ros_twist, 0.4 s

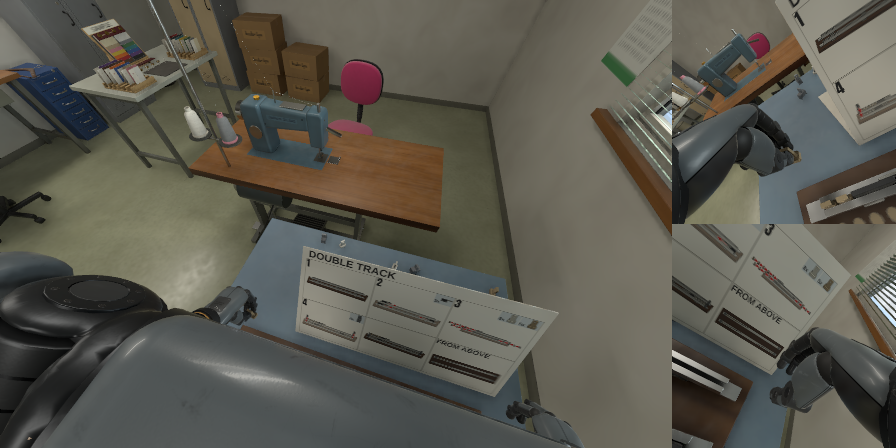R 155 -355 129, 0 0 -100, 100 -9 0, 29, tips 17 24 123, 26 69 125, 6 70 124, -13 40 66. L 205 288 127, 2 -5 -100, -100 -9 -2, 0, tips 17 -41 123, 24 -56 125, 6 -53 124, -13 -42 57. Base. Camera 120 21 744, 56 17 -81, 29 -96 0

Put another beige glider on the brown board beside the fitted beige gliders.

right_twist: {linear: {x: 0.000, y: 0.000, z: 0.000}, angular: {x: 0.00, y: 0.00, z: 0.00}}
right_gripper: {position: 0.030}
right_thumb: {thumb_x: 0.000, thumb_y: 0.000, thumb_z: 0.000}
right_index: {index_x: 0.000, index_y: 0.000, index_z: 0.000}
right_middle: {middle_x: 0.000, middle_y: 0.000, middle_z: 0.000}
right_ring: {ring_x: 0.000, ring_y: 0.000, ring_z: 0.000}
left_twist: {linear: {x: -0.131, y: 0.040, z: -0.103}, angular: {x: 0.11, y: -0.05, z: 0.14}}
left_gripper: {position: 0.000}
left_thumb: {thumb_x: 0.000, thumb_y: 0.000, thumb_z: 0.000}
left_index: {index_x: 0.000, index_y: 0.000, index_z: 0.000}
left_middle: {middle_x: 0.000, middle_y: 0.000, middle_z: 0.000}
left_ring: {ring_x: 0.000, ring_y: 0.000, ring_z: 0.000}
cmd_vel: {linear: {x: 0.000, y: 0.000}, angular: {z: 0.000}}
